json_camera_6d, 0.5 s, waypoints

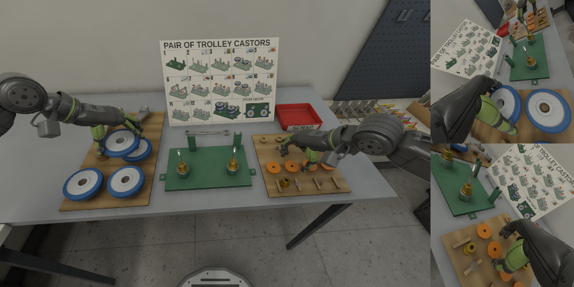R 239 50 551, -1 65 76, -56 -63 54, 56, tips 15 11 125, 24 82 125, 7 83 126, -10 40 66, -21 39 60. L -265 -2 515, 0 66 75, -80 45 -40, 96, tips 15 8 124, 21 -104 125, 3 -102 125, -13 -99 121, -28 -98 105. Base. Head 0 48. Camera 489, 0 -67 -74
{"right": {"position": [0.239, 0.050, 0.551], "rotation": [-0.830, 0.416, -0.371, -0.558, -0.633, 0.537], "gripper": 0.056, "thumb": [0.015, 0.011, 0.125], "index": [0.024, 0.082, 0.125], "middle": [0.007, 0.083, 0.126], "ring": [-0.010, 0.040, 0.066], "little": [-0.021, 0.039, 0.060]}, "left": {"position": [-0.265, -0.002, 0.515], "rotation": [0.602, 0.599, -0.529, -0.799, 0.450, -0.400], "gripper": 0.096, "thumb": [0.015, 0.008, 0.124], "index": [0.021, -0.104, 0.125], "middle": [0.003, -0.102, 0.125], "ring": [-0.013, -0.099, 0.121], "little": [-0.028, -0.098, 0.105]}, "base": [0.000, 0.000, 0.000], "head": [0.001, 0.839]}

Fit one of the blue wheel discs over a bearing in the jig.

{"right": {"position": [0.239, 0.050, 0.552], "rotation": [-0.830, 0.416, -0.371, -0.558, -0.634, 0.536], "gripper": 0.056, "thumb": [0.015, 0.011, 0.124], "index": [0.024, 0.082, 0.125], "middle": [0.007, 0.083, 0.126], "ring": [-0.010, 0.040, 0.066], "little": [-0.021, 0.039, 0.059]}, "left": {"position": [-0.134, -0.007, 0.458], "rotation": [0.562, 0.616, -0.552, -0.827, 0.425, -0.367], "gripper": 0.081, "thumb": [0.014, -0.006, 0.127], "index": [0.021, -0.098, 0.127], "middle": [0.005, -0.096, 0.126], "ring": [-0.013, -0.098, 0.122], "little": [-0.028, -0.098, 0.105]}, "base": [0.000, 0.000, 0.000], "head": [0.004, 0.837]}
